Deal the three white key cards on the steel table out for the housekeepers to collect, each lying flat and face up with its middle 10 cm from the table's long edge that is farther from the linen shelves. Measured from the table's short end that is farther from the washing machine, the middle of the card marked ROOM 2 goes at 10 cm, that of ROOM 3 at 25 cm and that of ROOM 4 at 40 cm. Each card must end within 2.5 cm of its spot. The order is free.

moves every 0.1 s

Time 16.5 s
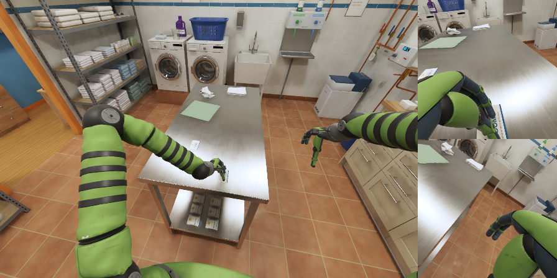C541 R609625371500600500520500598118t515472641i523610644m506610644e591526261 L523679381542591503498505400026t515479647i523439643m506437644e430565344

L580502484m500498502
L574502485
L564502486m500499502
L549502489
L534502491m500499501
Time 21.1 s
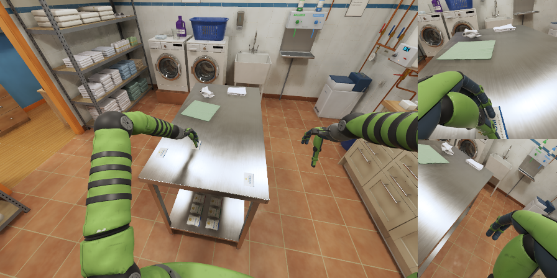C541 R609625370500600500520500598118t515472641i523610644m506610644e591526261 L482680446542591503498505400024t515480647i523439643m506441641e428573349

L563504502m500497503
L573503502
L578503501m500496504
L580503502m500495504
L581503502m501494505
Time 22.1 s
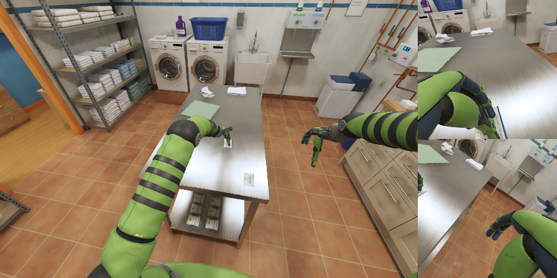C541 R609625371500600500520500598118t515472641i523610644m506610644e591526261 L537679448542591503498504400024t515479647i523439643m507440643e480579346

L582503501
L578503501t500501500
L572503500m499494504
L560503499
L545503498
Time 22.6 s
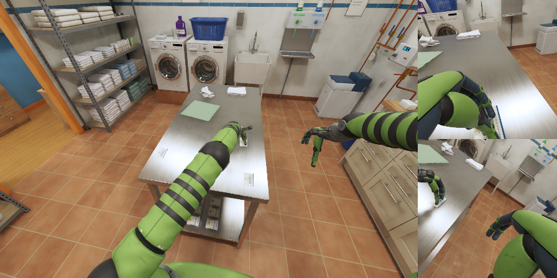C541 R609625371500600500520500598118t515472641i523610644m506610644e591526261 L563679450542591503498505400026t514479647i523439643m506437645e504596339

L530504497
Lm500496502
Lm501497502
hold
Lm500498502
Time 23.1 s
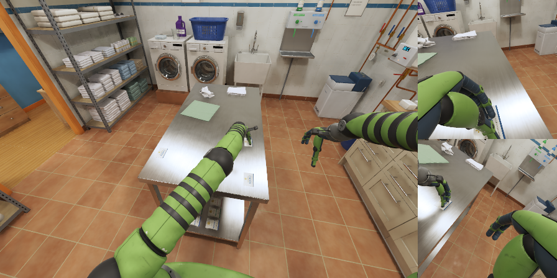C541 R609625370500600500520500598118t515472641i523610644m506610644e591526261 L569679449542591504498505400026t514479647i523439643m506437645e507602338

hold
L500503498m500498501
Lm500499501
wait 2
L499496498m500500501
L496489498
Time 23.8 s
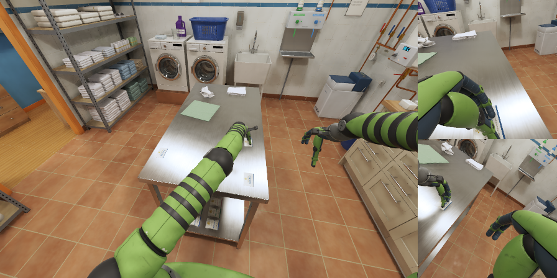C541 R609625370500600500520500598118t515472641i523610644m506610644e591526261 L569679449542591503498505400026t514479647i523439643m506437645e507603338

L487476496
L474466495m500501500
L455468491m500502499
L439478488
L427490486m500501499
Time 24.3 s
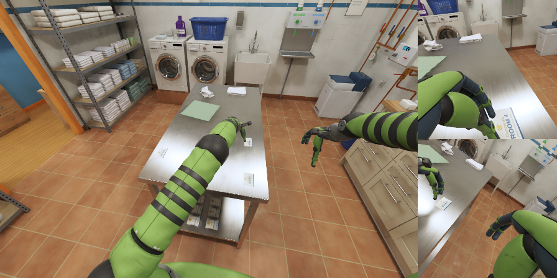C541 R609625370500600500520500598118t515472641i523610644m506610644e591526261 L555670447542591503498505400025t514479647i523439643m506439644e502587337

L423496485
L422499484
L422499484
L422499483
L422499482
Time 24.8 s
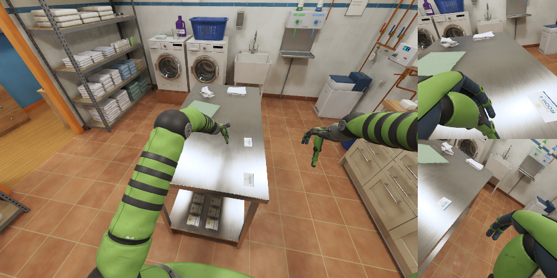C541 R609625370500600500520500598118t515472641i523610644m506610644e591526261 L529670443542591503498505400025t514479647i523439643m506439644e474568343

L421499483
L421500484
L421500486
L421500487
L422500487
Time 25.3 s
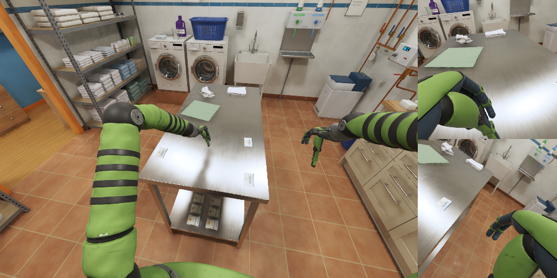C541 R609625370500600500520500598118t515472641i523610644m506610644e591526261 L500670438542591503498504400025t514479647i523439643m506439644e440563344

L422499486
L422499485
L422499485
L422499485
L421498486
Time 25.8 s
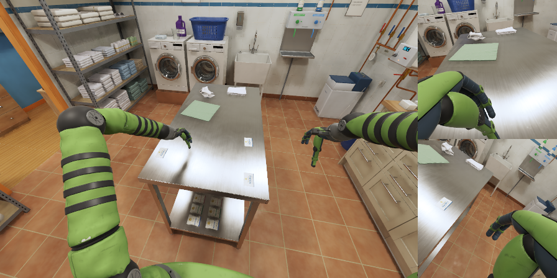C541 R609625370500600500520500598118t515472641i523610644m506610644e591526261 L468670433542591503498504400025t514479647i523439643m506439644e415562338

L421498487e456499478
L421498487e462499479
L421498487e466500479
L422501487e468502481
L430508487e469508485
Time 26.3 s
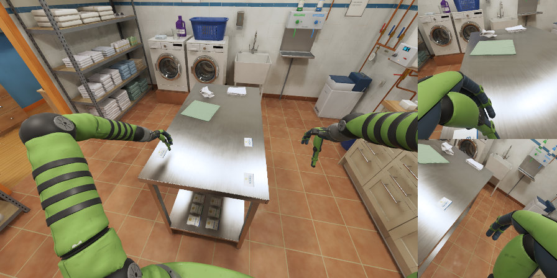C541 R609625370500600500520500598118t515472641i523610644m506610644e591526261 L438670429542591503498504400025t514479647i523439643m506439644e400562330

L441516488e471514490
L461522491e477518496
L478521495
L491515498
hold
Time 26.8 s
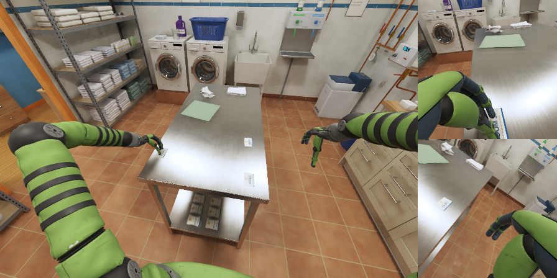C541 R609625370500600500520500598118t515472641i523610644m506610644e592526261 L426677427542591503497504400025t514479647i523439643m506439644e391568328

hold
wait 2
L501500499
L501505499
L501510498
L505511498
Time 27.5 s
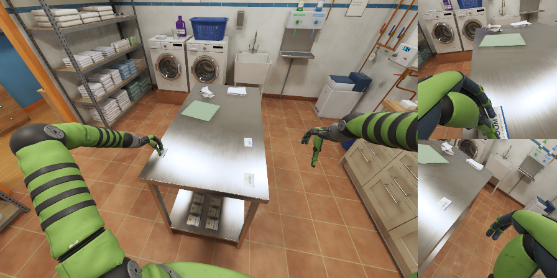C541 R609625370500600500520500598118t515472641i523610644m506610644e592526261 L426678427542591503498504400025t514479647i523439643m506439644e390569328

L512510497
L526508496
L541505494
L556504492t501499500m500497502
L568503491m500496503
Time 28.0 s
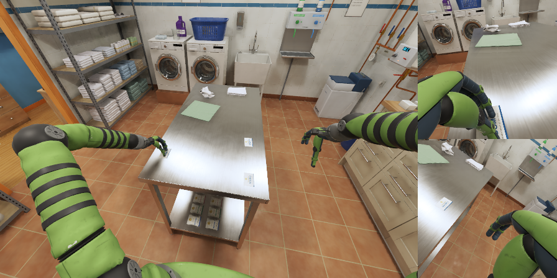C541 R609625371500600500520500598118t515472641i523610644m506610644e592527262 L434680427542591503498505400024t515479647i523439643m506442642e391570330

L575503490
L579502490m500495504
L580502489
L581502489m500495504
L580502489m500495504
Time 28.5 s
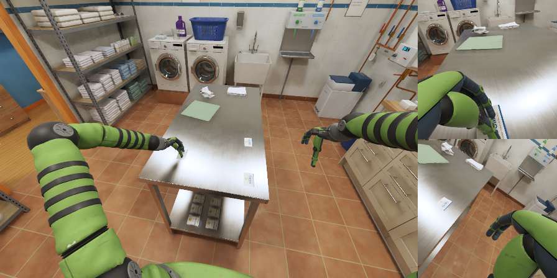C541 R609625371500600500520500598118t515472641i523610644m506610644e591527262 L462680423542591503498505400023t515478647i523439643m506441642e395572334

L580502490t499501500m500494504
L580503490
L580503490
L580502489
L579502489
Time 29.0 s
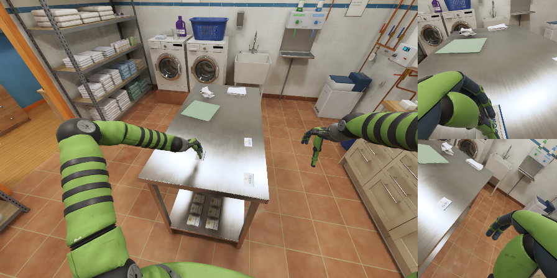C541 R609625371500600500520500598118t515472641i523610644m506610644e591526261 L491679420542591503498505400025t515479647i523439643m506439644e407574343

L579502489m500495503
L579502490
L579503490m500496503
L579503490
L579503489m500498502
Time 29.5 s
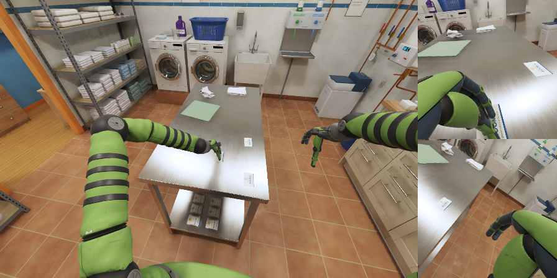C541 R609625371500600500520500598118t515472641i523610644m506610644e591526261 L519679417542591503498505400026t515479647i523439643m506437644e426576350

L579503489
L579502489
L578502490m500498502
L572502490
L564502491
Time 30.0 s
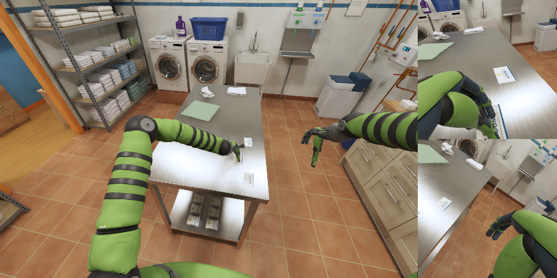C541 R609625370500600500520500598118t515472641i523610644m506610644e591526261 L548679414542591503498504400025t515479647i523439643m506438644e448580354

L549502492
L535503494m500498501
L520503496
Lm500499501
L504502498
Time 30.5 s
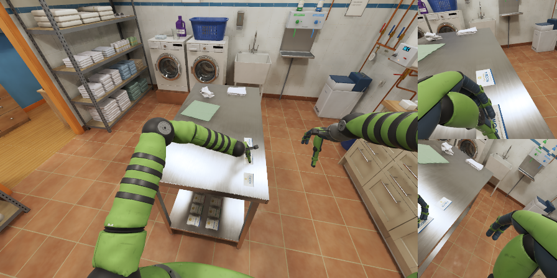C541 R609625370500600500520500598118t515472641i523610644m506610644e591526261 L561679412542591503498505400025t515479647i523439643m506439644e459582354

hold
hold
L501494498t500503500i500497500m500495501
L500484497t500509499i500491500m500488501
L497466495500501500500t500514499i500486500m500480500e493479492
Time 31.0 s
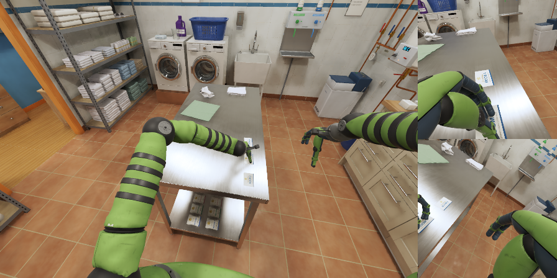C541 R609625370500600500520500598118t515472641i523610644m506610644e591526261 L561678411542591503498504400032t515482647i523436643m506434645e459582353

L491450491500502501500t500517498i500483500m500483499e485466487
L481443483500504502500t500519498i500483501m500485499e476458482
L471445474500505503500t500519497i500483501m500487500
L462452467500506503500t500517500i500483500m500485500
L457458461500507503500t500516499i500482499m500484499
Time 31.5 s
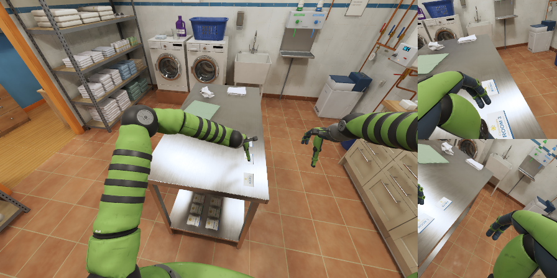C541 R609625370500600500520500598118t515472641i523610644m506610644e591526261 L554660405540592502493505400085t515508644i523409644m506408644e450567347

L454462456499507503500t501518497i500482499m500483499
L452464454499507504500t501516496i500486500m500487500
L451464453499507504500t500510497e458456458
L452466455499506504500
L460472462499506503500m500499500
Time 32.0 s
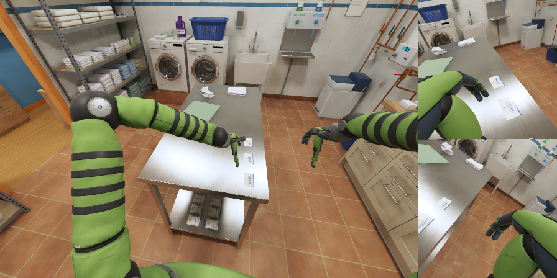C541 R609625370500600500520500598118t515472641i523610644m506610644e591527261 L535645388536593498484504401118t515527641i523389644m506390644e434549332

L471479471
L483487482499503502500
L492493490500502501500
hold
hold
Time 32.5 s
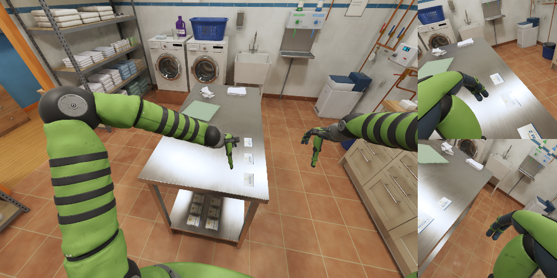C541 R609625371500600500520500598118t515472641i523610644m506610644e591527261 L529641382534594496480503402118t515528641i523389644m506390644e428543324

hold
hold
hold
hold
L499499499
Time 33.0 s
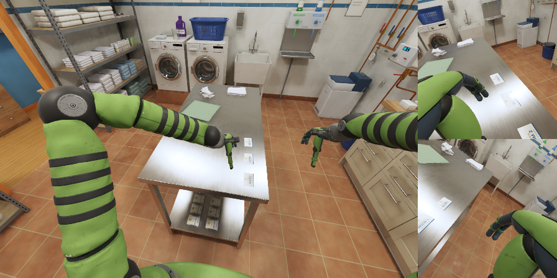C541 R609625371500600500520500598118t515472641i523610644m506610644e591526261 L529641382534594496480503402118t515528641i523389644m506390644e428542324

hold
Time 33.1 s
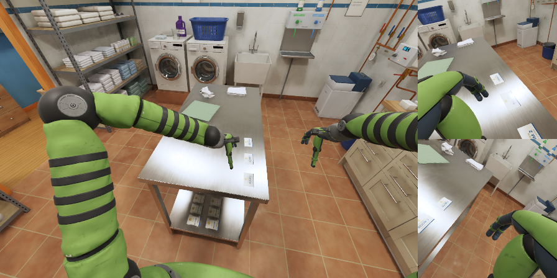C541 R609625371500600500520500598118t515472641i523610644m506610644e591526261 L529641382534594496480503402118t515528641i523389644m506390644e428542324

hold
L499500499
hold
hold
hold
L499499499
done
